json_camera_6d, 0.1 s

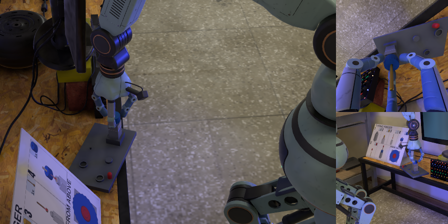R -143 10 1467, -5 73 68, -88 29 -38, 37, tips 0 -27 147, 23 13 147, -23 13 146. Camera 1102, 2 -74 -67
{"arm": {"position": [-0.143, 0.010, 1.467], "rotation": [0.477, 0.614, -0.629, -0.878, 0.294, -0.379], "gripper": 0.037, "thumb": [0.000, -0.027, 0.147], "index": [0.023, 0.013, 0.147], "middle": [-0.023, 0.013, 0.146]}}

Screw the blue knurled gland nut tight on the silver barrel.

{"arm": {"position": [-0.143, 0.010, 1.467], "rotation": [0.803, 0.434, -0.408, -0.594, 0.529, -0.607], "gripper": 0.037, "thumb": [0.000, -0.027, 0.147], "index": [0.023, 0.013, 0.147], "middle": [-0.022, 0.013, 0.146]}}
